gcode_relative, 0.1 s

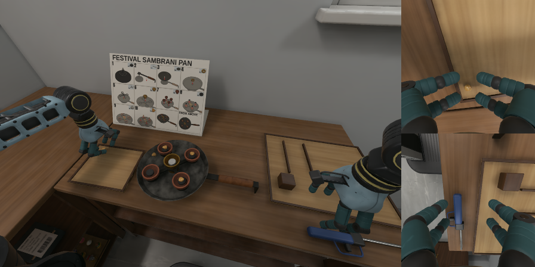R 334 -247 105, 0 0 -100, 100 4 0, 66, tips 19 -41 132, 19 41 131, -19 41 131, -19 -41 131. L 433 451 23, 0 0 -100, -98 17 0, 22, tips 19 19 109, 19 -19 109, -19 -19 109, -19 19 109. Base. Head 12 45. Camera 132 18 493, 69 15 -71, 21 -98 0

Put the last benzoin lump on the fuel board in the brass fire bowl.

T1 G91 G1 X0.0 Y0.0 Z0.0 A0.0 B0.0 C0.0 S65.8
T2 G91 G1 X0.2 Y-0.3 Z-3.2 A0.0 B0.0 C0.0 S21.8
